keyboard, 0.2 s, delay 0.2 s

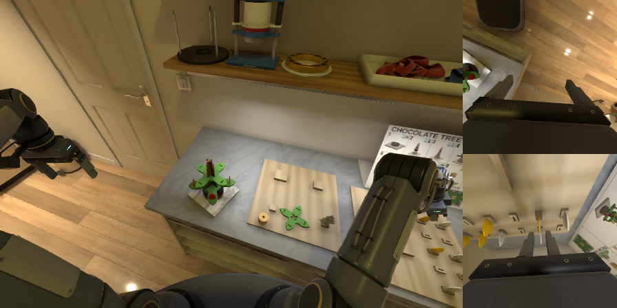R 767 651 319, 54 82 -19, 34 0 94, 23. L -474 422 334, 0 100 0, -100 0 -3, 110. Base. Camera 1586, 0 71 70, 100 0 0

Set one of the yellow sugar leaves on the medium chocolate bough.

R> f5
